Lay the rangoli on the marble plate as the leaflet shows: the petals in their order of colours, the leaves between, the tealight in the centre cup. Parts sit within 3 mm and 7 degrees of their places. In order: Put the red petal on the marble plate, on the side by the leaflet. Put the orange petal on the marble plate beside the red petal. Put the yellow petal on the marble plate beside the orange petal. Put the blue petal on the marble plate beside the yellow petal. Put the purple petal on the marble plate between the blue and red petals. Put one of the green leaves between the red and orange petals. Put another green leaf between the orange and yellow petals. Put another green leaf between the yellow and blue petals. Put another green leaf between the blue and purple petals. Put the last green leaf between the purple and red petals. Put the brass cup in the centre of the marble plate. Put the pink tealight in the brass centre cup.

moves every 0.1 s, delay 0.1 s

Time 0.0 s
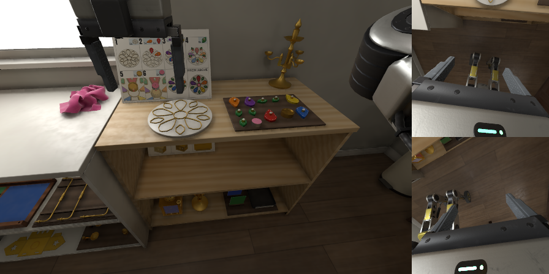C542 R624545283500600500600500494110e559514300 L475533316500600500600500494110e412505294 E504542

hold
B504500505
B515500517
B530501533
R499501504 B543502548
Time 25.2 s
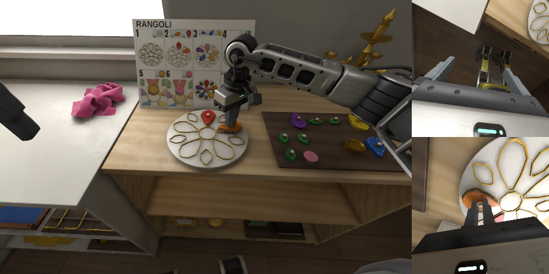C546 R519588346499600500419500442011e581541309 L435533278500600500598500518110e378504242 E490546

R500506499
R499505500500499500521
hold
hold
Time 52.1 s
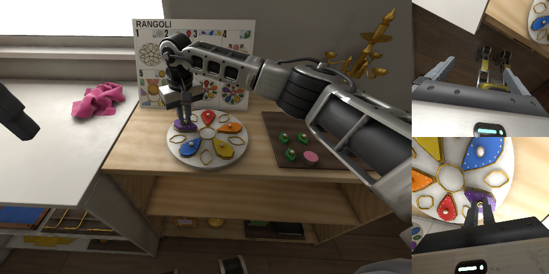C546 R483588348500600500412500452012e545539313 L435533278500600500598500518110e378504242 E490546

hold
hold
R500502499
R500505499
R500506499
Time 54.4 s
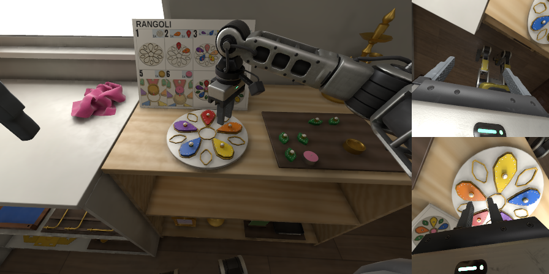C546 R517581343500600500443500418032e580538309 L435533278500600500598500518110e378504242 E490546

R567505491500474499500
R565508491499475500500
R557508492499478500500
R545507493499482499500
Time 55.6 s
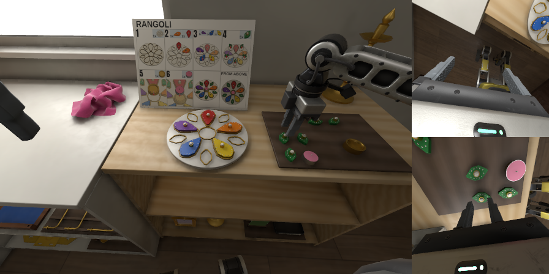C546 R561586337500600500500500400032e612537286 L435533278500600500598500518110e378504242 E490546

R501512499
R500510500
R500506500
R499503500
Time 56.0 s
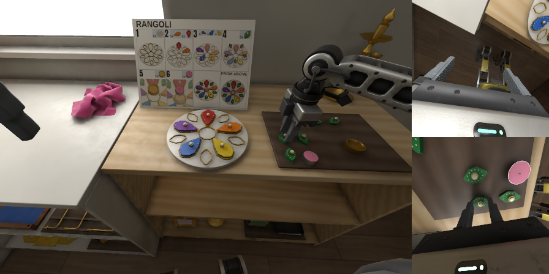C546 R561591336500600500500500400032e612539285 L435533278500600500598500518110e378504242 E490546

hold
hold
R500500500500500500468
hold
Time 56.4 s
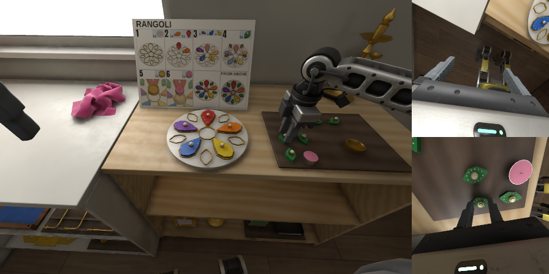C546 R561591336500600500500500400032e612539285 L435533278500600500598500518110e378504242 E490546

hold
hold
hold
hold
R500493500
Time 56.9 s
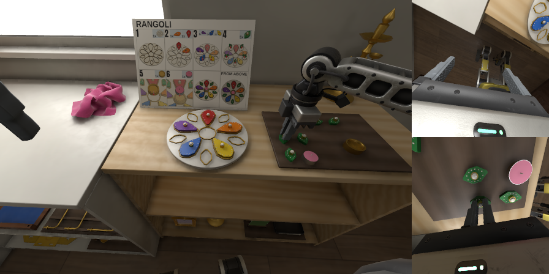C546 R561591336500600500500500400012e612539285 L435533278500600500598500518110e378504242 E490546

R500485500
R500482500
R501484500
R501491500
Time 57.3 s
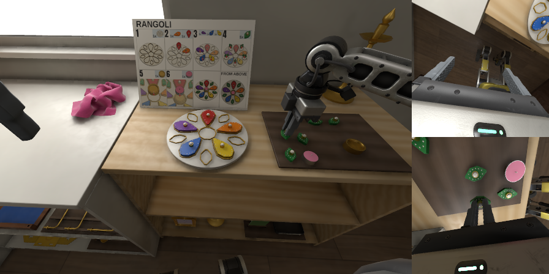C546 R561584336500600500500500400012e612537286 L435533278500600500598500518110e378504242 E490546

hold
hold
R497499501500501500500
R493498504500502500500
R483496509500505500500
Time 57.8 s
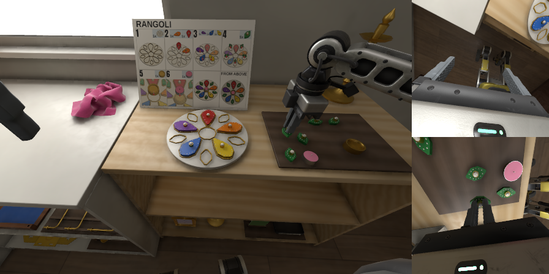C546 R560583336500600500498500400012e611537287 L435533278500600500598500518110e378504242 E490546

R471494515500508500500
R459494520500511500500
R452495524500513500500e460498534
R449497526501514500500
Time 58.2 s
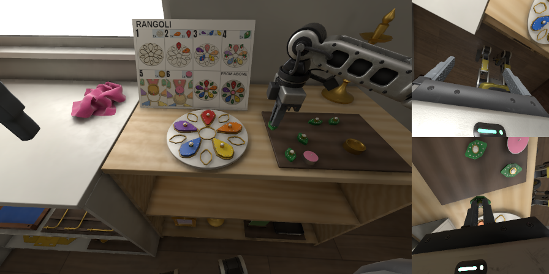C546 R549581342500600500487500401012e602538296 L435533278500600500598500518110e378504242 E490546

R449499527501515500500
R451503526501514500500
R456504524501513500500
R467507518501510500500
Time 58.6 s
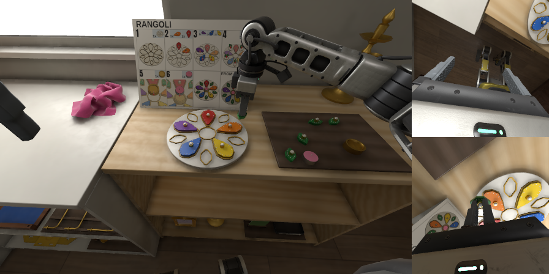C546 R526581354500600500466500406012e581537309 L435533278500600500598500518110e378504242 E490546

R478511512501506500500
R489511506
R496509503500501501500
R500507501
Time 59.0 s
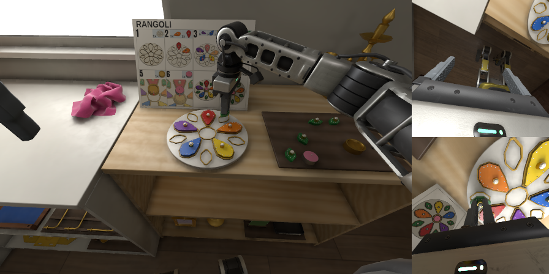C546 R516585360501600500456500410012e569538312 L435533278500600500598500518110e378504242 E490546

R501504500
R500502500
R500502500
R500503500
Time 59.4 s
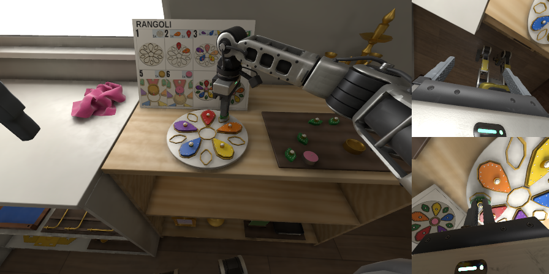C546 R515587360500600500456500410012e569539312 L435533278500600500598500518110e378504242 E490546

hold
hold
hold
R500503501
R500506501
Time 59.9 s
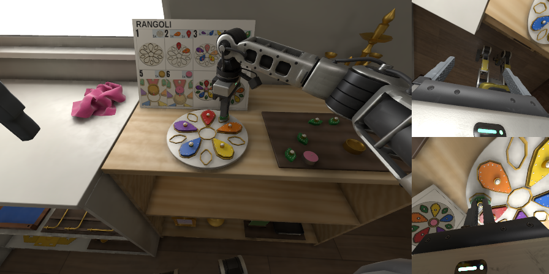C546 R515588360500600500456500410012e569539312 L435533278500600500598500518110e378504242 E490546

R499506500
R499505500500500500520
hold
R500503500
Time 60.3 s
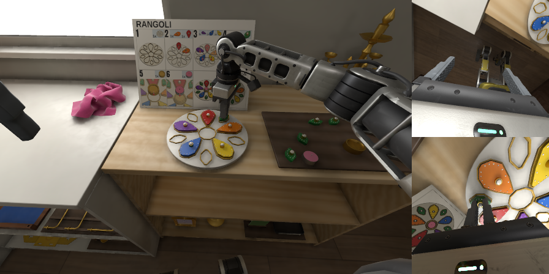C546 R515590360500600500456500410012e569540312 L435533278500600500598500518110e378504242 E490546

hold
hold
hold
hold
hold
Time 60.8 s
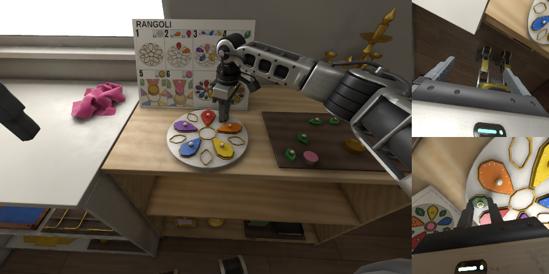C546 R515591360500600500456500410032e569541312 L435533278500600500598500518110e378504242 E490546

R500497500
R500494500
R501487499
R504481496
R511481489
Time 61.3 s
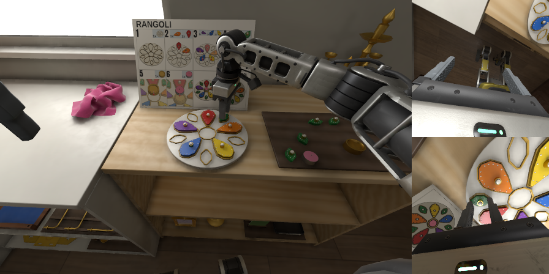C546 R515588360500600500456500410032e569539312 L435533278500600500598500518110e378504242 E490546

R521485480
R532492471
R541498464
R546502459
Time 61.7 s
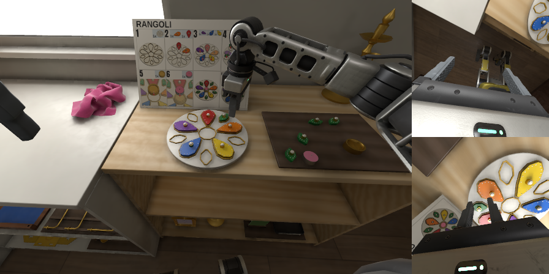C546 R527581349500600501456500410032e587538306 L435533278500600500598500518110e378504242 E490546

R548504457
R549506458
R547506459
R541506464
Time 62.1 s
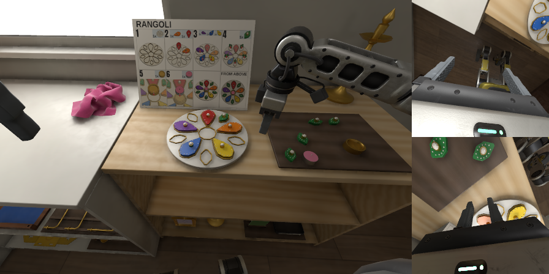C546 R548583331500600501456501410032e610538288 L435533278500600500598500518110e378504242 E490546

R532506471
R520504482
R510502491
hold
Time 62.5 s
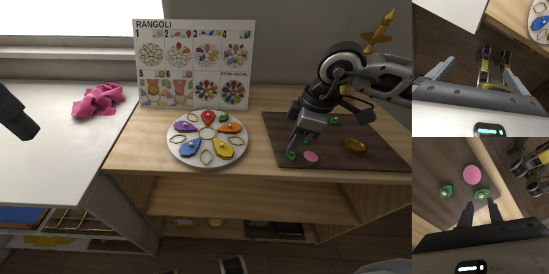C546 R560584320500600501456500410032e618536277 L435533278500600500598500518110e378504242 E490546

R501501499
hold
hold
R500504500
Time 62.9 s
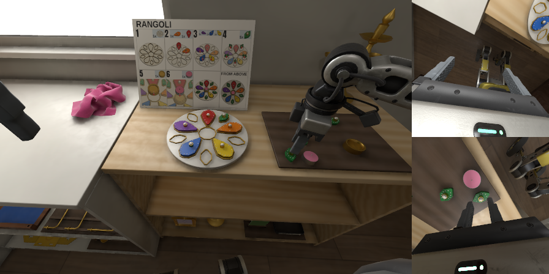C546 R560585320500600500456500410032e618536277 L435533278500600500598500518110e378504242 E490546

R500508499
R500512499
R500513500
R500510500
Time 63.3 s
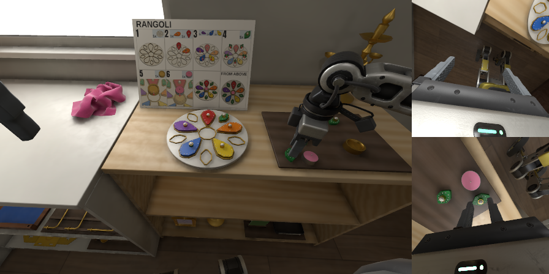C546 R560590320500600500456500410032e618537277 L435533278500600500598500518110e378504242 E490546

R500506500
hold
hold
R500500500500500500468
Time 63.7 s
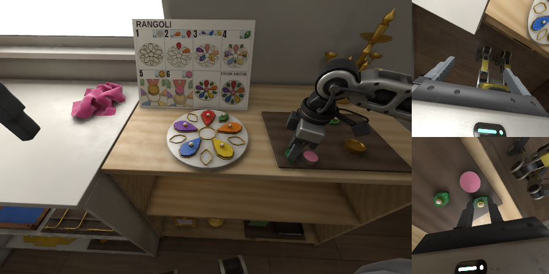C546 R560591320500600500456500410032e618538277 L435533278500600500598500518110e378504242 E490546

hold
hold
hold
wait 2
R500493500
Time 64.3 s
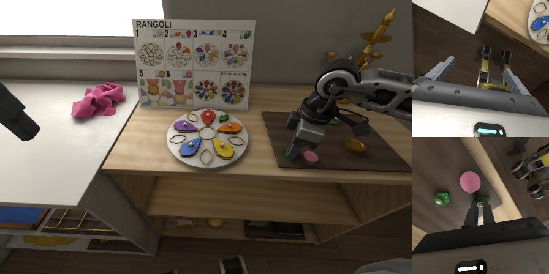C546 R560591320500600500456500410012e618538277 L435533278500600500598500518110e378504242 E490546

R501485500
R501482500
R499484500
R499491500
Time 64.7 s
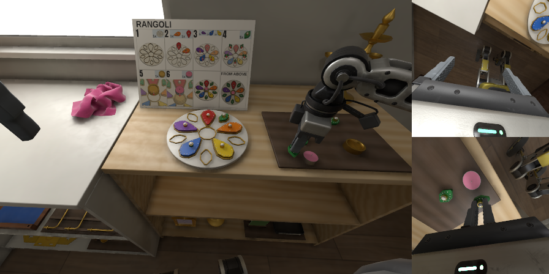C546 R560585320500600500456500410012e618537277 L435533278500600500598500518110e378504242 E490546

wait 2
R500500500
hold
R498500501500498500500
R495499502500495500500
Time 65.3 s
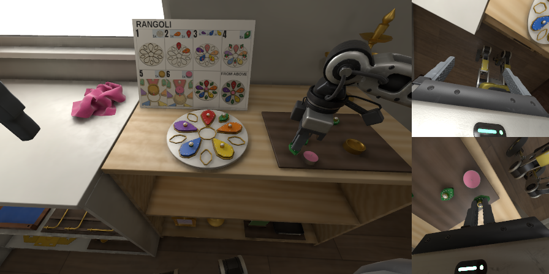C546 R560584319500600500456500410012e618536277 L435533278500600500598500518110e378504242 E490546

R489497504500488500500
R481496506500480500500e488500518
R474496508500472500500e484500523
R470496510500467500500
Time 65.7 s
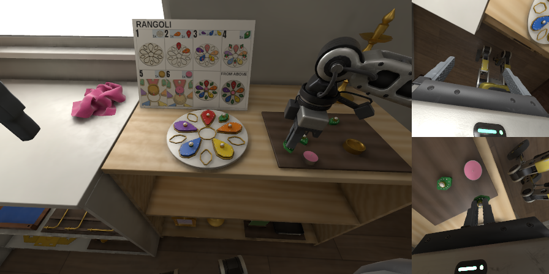C546 R554582322500600500479500402012e613537285 L435533278500600500598500518110e378504242 E490546

R468497511500466500500
R468498512501465500500
R469499511501465500500
R469500511500465500500
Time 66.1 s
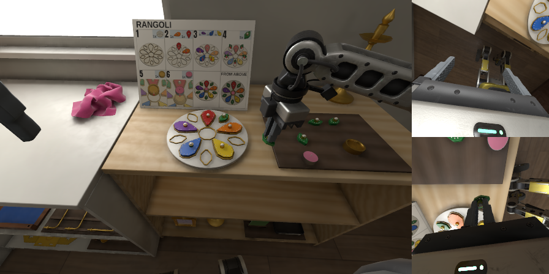C546 R540581327500600500532500405012e602539296 L435533278500600500598500518110e378505242 E490546

R470502512500465500500
R471505511500467500500
R476508509500474501500
R482510506501481501500
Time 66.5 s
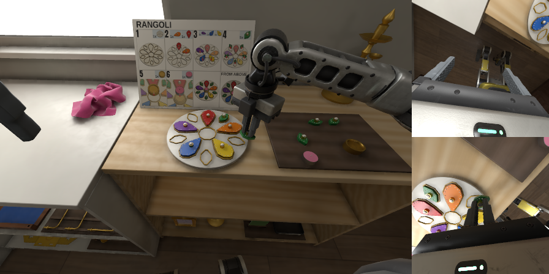C546 R528582331500600500570499429012e593539303 L435533278500600500598500518110e378505242 E490546

R490510503501489500500
R496508502500495500500
R499506501
hold
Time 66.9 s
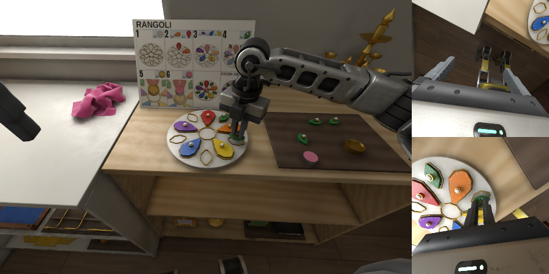C546 R523586333500600500583500444012e589541305 L435533278500600500598500518110e378505242 E490546

R500502499
R501502499
R501502500
hold
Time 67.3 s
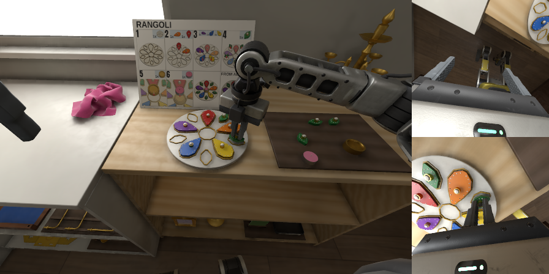C546 R523588333500600500583500444012e589542305 L435533278500600500598500518110e378505242 E490546

hold
hold
R500503500
R500506500
R500506500
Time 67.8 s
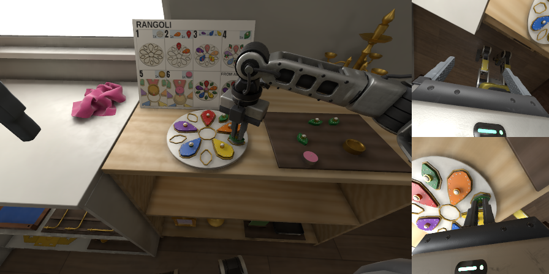C546 R523589333500600500583500444012e589542304 L435533278500600500598500518110e378505242 E490546

R500505500500499500520
hold
R500501500
hold
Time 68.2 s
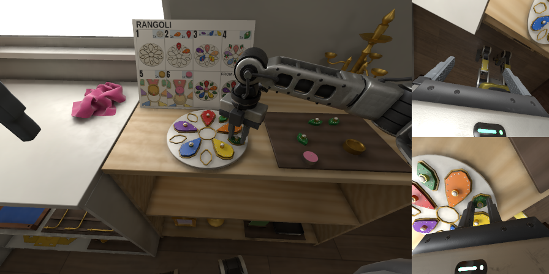C546 R523591333500600500583500445032e589543304 L435533278500600500598500518110e378505242 E490546

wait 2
R500497500
R500494500
R502488500
R506483500
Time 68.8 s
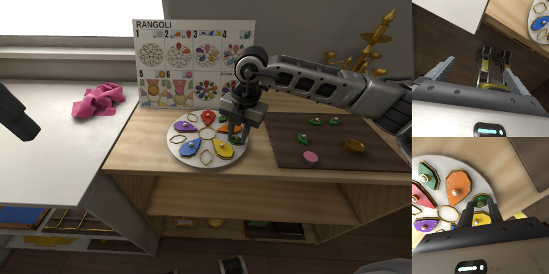C546 R523589333500600500583500445032e589543304 L435533278500600500598500518110e378505242 E490546

R517483501500501500500
R532486501
R550492502500501500500
R563499503500502500500
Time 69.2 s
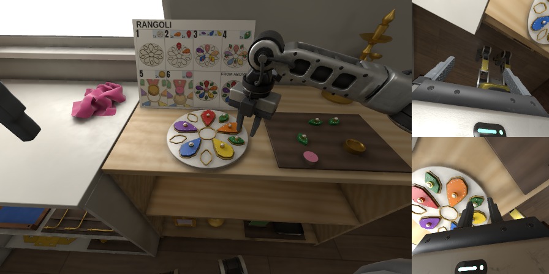C546 R534582333500600500583500444032e599539298 L435533278500600500598500518110e378505242 E490546

R570503505
R570505506500501500500
R561506505500502499500
R549505504
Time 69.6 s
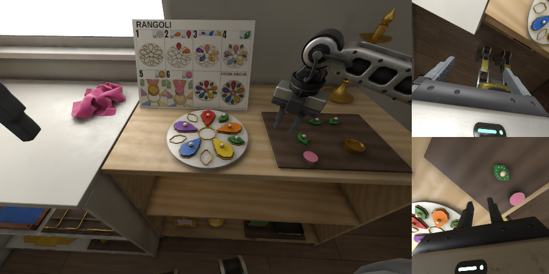C546 R560583335499600500582501442032e612537285 L435533278500600500598500518110e378505242 E490546

R531503502
R515502500
R505501500
hold
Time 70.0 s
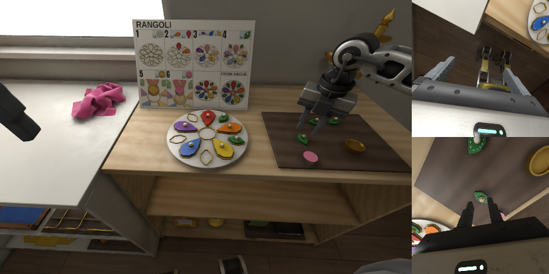C546 R576585336500600500581500441032e618536278 L435533278500600500598500518110e378505242 E490546

hold
R500504499
R499508498
R500512498
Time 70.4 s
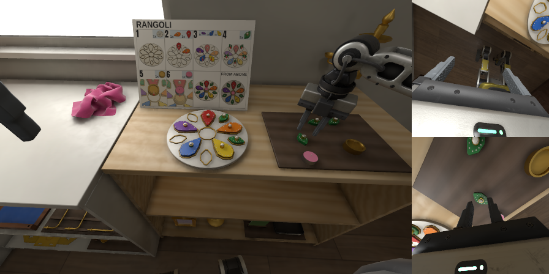C546 R576586336500600500581500441032e618536278 L435533278500600500598500518110e378505242 E490546

R500513499
R500510500
R500507500
hold
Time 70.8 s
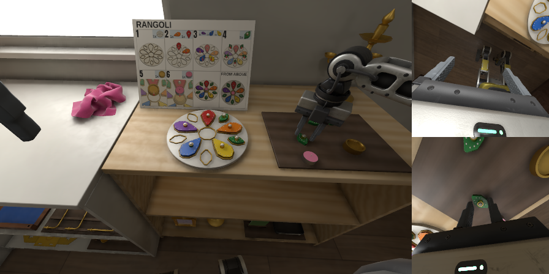C546 R576591335500600500581500441032e618537277 L435533278500600500598500518110e378505242 E490546

hold
R500500500500500500468
hold
hold
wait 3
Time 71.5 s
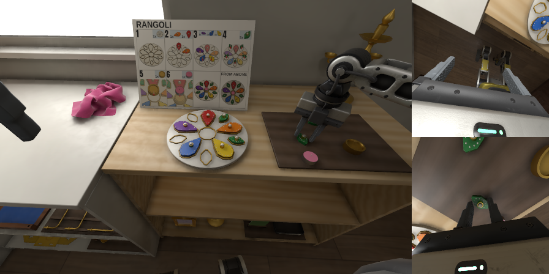C546 R576591335500600500581500441027e618538277 L435533278500600500598500518110e378505242 E490546

hold
hold
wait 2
R499492500
R499485499
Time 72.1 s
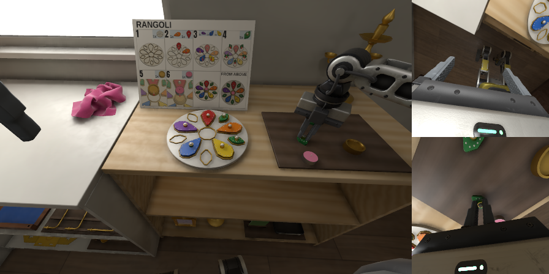C546 R576591335500600500581500441011e618537277 L435533278500600500598500518110e378505242 E490546

R499482499
R500484499
R500490500
hold
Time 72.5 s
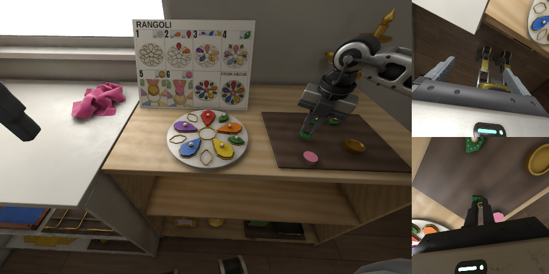C546 R575584335500600500581500441011e618536277 L435533278500600500598500518110e378505242 E490546

R500500500
hold
hold
R497500499
R491499498500501500500e498497504
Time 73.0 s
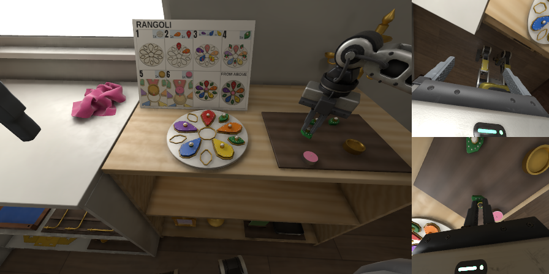C546 R575583335500600500581500441011e618536277 L435533278500600500598500518110e378505242 E490546

R477496495
R462493492500501501500
R447493488500502500500
R437494486499503500500
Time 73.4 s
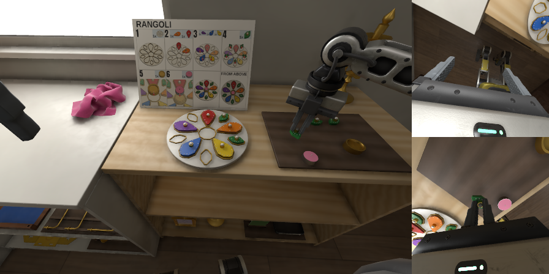C546 R559581331500600500579500439012e613536285 L435533278500600500598500518110e378504242 E490546

R433496486
R432498485500502501500e460503537
R432500484500503500500e454503536
R432500484500503500500e451501533
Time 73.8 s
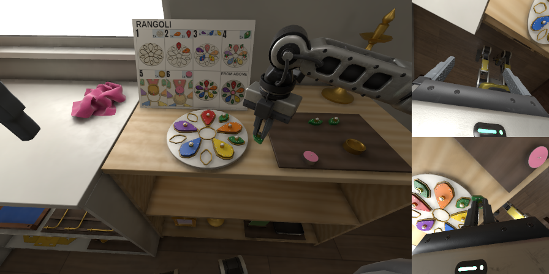C546 R529580325501600500577499436012e595538301 L435533278500600500598500518110e378504242 E490546

R435502485500503501500e447502528
R440504486
R455509489500501501500
R471512493
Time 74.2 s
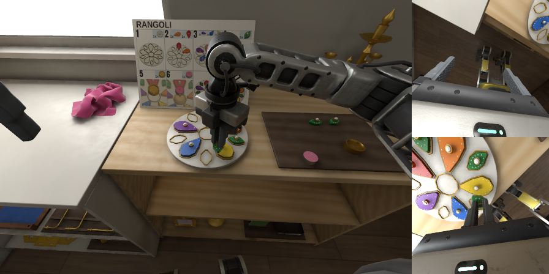C546 R505581319500600500575500434012e578539310 L435533278500600500598500518110e378504242 E490546

R486512497500501501500
R495511499
R499507500
R500504501
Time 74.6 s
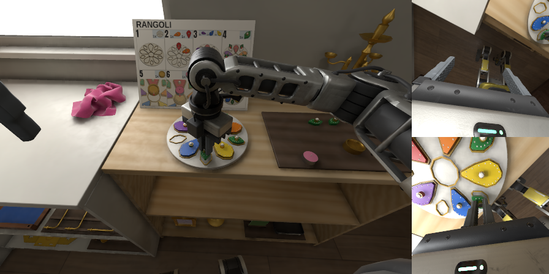C546 R499586318500600500575500433012e571542311 L435533278500600500598500518110e378505242 E490546

R501503500
R501503500
hold
R500501500
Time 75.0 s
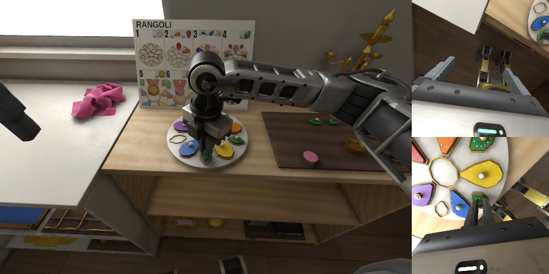C546 R500588318500600500575500433012e571542311 L435533278500600500598500518110e378505242 E490546

R500501500
hold
hold
R501503500
R501505499
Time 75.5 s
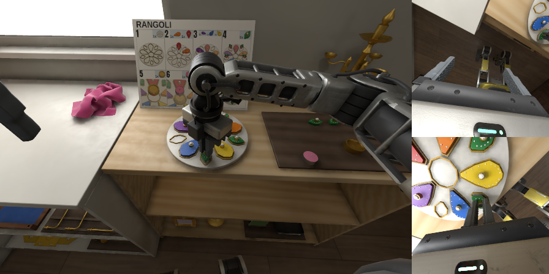C546 R500588318500600500575500433012e571543311 L435533278500600500598500518110e378505242 E490546

R500506499500501500500
R500506500500501500520
hold
hold
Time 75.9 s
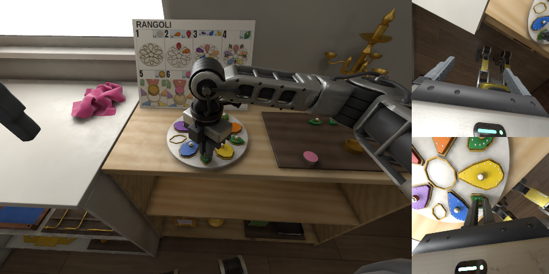C546 R500590318500600500574500433022e571544311 L435533278500600500598500518110e378505242 E490546

hold
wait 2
R500498500
R501494500
R501487500
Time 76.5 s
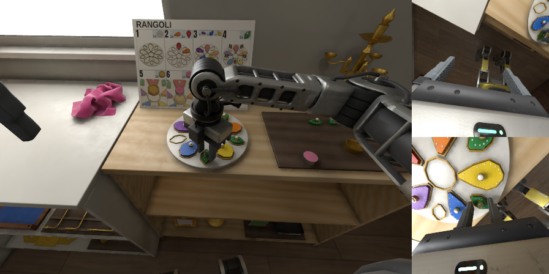C546 R500590318500600500574500433032e571544311 L435533278500600500598500518110e378505242 E490546

R504481502
R514481506
R526484511
R540490517
